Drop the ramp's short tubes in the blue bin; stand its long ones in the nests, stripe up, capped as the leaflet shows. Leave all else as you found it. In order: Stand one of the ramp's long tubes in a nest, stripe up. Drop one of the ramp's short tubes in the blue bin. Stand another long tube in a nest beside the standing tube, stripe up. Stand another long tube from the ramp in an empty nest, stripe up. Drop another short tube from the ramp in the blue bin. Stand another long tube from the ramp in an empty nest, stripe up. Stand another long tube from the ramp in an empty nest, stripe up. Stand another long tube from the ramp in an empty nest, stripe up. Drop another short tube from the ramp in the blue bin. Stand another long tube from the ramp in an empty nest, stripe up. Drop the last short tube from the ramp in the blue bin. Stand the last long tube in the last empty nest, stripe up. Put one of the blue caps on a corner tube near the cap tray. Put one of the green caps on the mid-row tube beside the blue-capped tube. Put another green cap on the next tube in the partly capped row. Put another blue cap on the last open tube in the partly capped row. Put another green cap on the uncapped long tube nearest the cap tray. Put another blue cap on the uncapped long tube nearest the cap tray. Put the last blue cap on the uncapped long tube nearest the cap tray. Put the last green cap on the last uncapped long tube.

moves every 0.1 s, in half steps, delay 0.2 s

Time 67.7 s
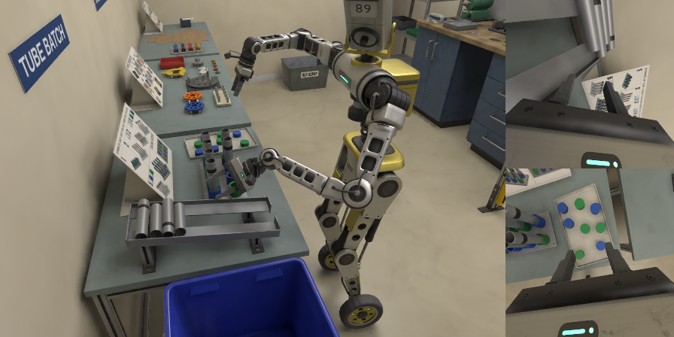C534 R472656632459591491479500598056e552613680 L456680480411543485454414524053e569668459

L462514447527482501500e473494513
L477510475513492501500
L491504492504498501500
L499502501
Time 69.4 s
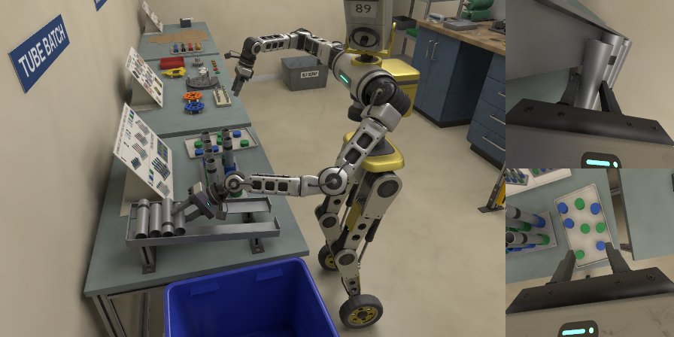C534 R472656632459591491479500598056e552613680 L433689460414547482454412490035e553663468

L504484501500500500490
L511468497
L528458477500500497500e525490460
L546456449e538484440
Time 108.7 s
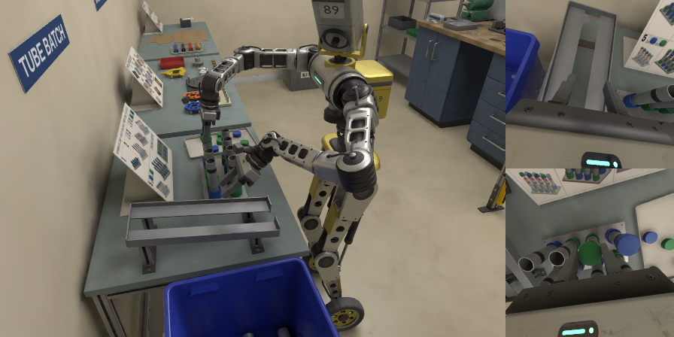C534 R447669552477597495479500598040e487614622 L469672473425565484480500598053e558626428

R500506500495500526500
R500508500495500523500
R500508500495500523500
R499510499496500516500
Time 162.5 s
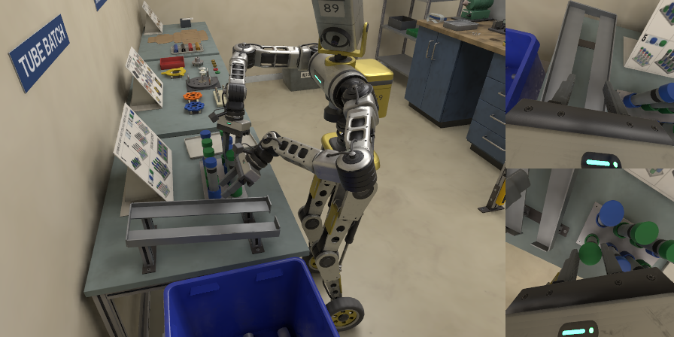C534 R475668520485597481421500561040e486606603 L469672473425565484480500598053e558625428

R501506501481500515500
R500508500482500513500
R500508500483500512500
R499510499489500509500
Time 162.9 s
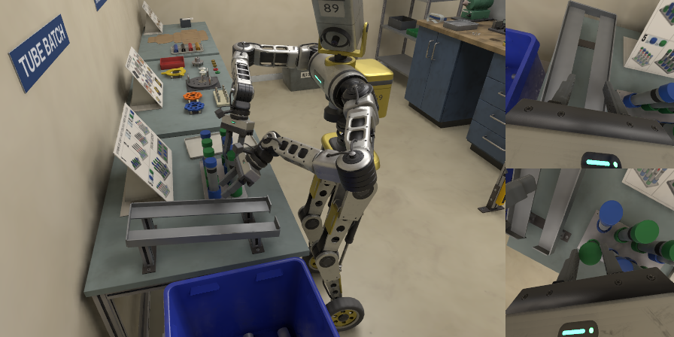C534 R475669521473590467421499561040e486607610 L469672473425565484480500598053e558625428

R499510499493500504500
R500510497494500503500e500502503
R500512500
R500510500
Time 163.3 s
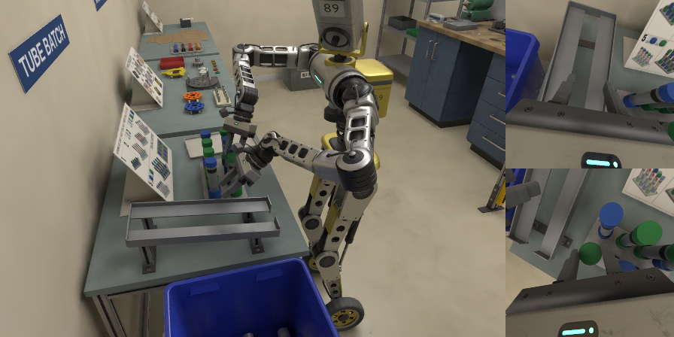C534 R475671520470587461421500561040e486609612 L469672473425565484480500598053e558625428

R500512500
R500518500
R500522503
R500528503
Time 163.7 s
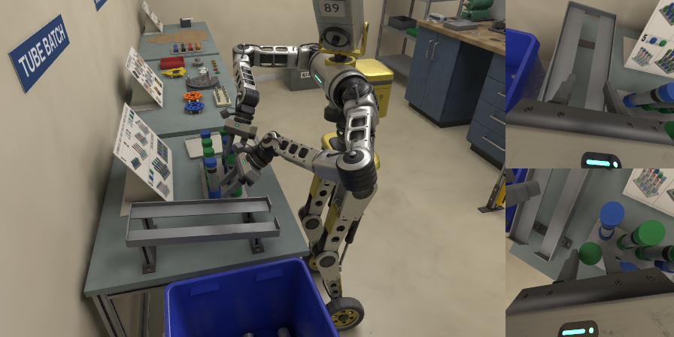C534 R475672520468586459421500561040e486610612 L470672473425564484480500598053e558625428

R499500499501500499500
R499500501
hold
hold
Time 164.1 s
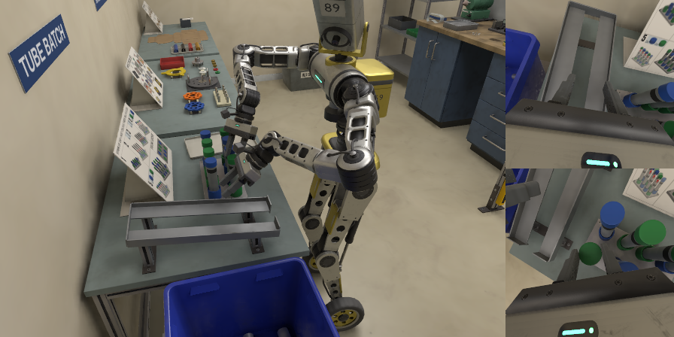C534 R474672520469586459421500561040e486610613 L469672473425565484480500598053e558625428

hold
hold
R500500500503500500516
R501500501
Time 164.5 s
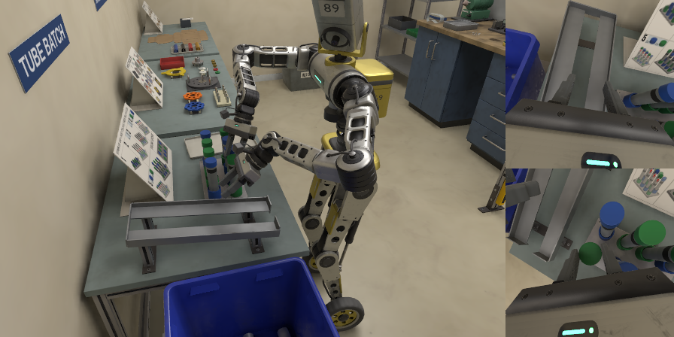C534 R475672520469586459421500561040e486610613 L469672473425565484480500598053e558625428

hold
hold
R500498500
R500484500
R500466506
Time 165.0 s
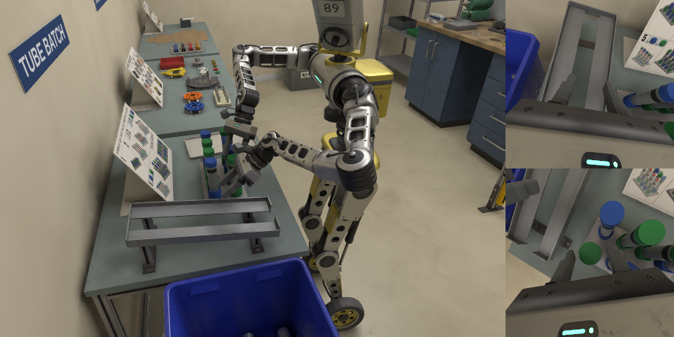C534 R475672520469586461421499561056e486610612 L469672473425565484480500598053e558625428

R502448532
R504436565500500500516
R505436590e522460593
R507444603501500499526e532466605
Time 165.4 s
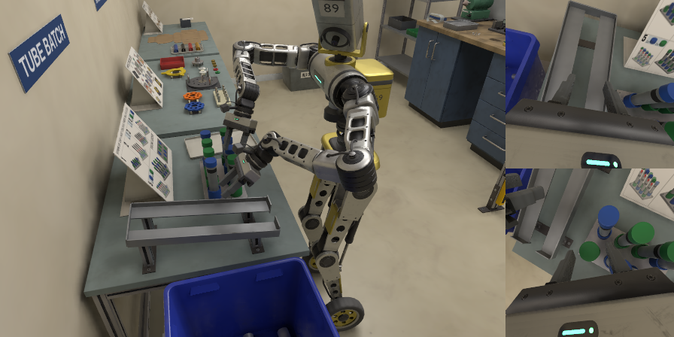C534 R475663525469586461421499561059e487604621 L469672473425565485480500598053e558625428

R508454604e541480608
R508466599500500500512e546492599
R506478575e540496574
R504488545
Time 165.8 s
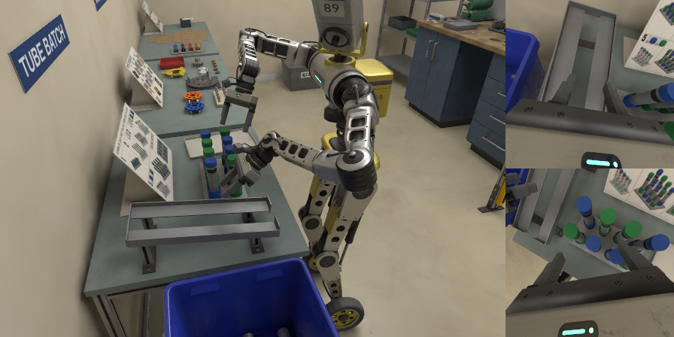C534 R477651550469586460421499561110e495599644 L469672473425565485480500598053e558625428

R500498520501500499500
hold
R499500501
hold
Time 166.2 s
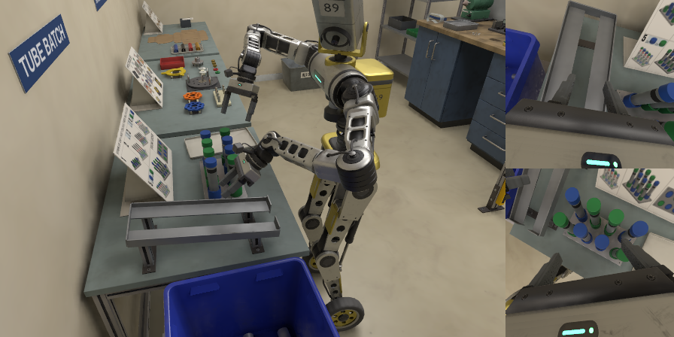C534 R477649556469586460421499561110e499599650 L469672473425565484480500598053e558625428

hold
R500500500
hold
hold
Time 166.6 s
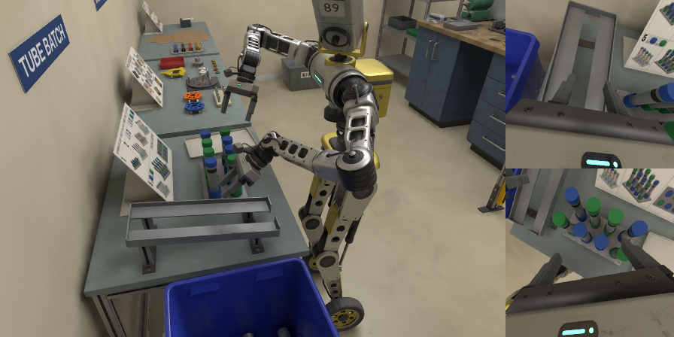C534 R477649556469586461421500561110e499599650 L469672473425565484480500598053e558625428

hold
hold
hold
hold
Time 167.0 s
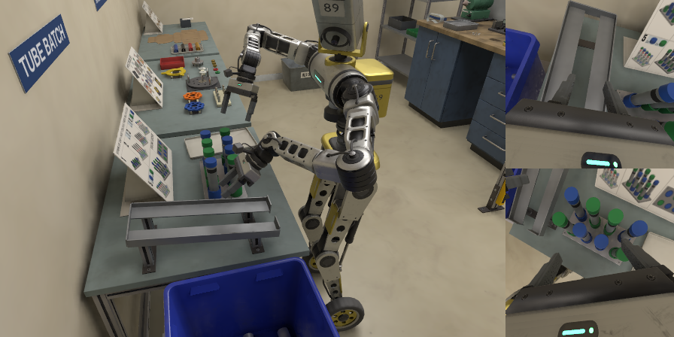C534 R477649556469586461421499561110e499599650 L469672473425565484480500598053e558625428

done
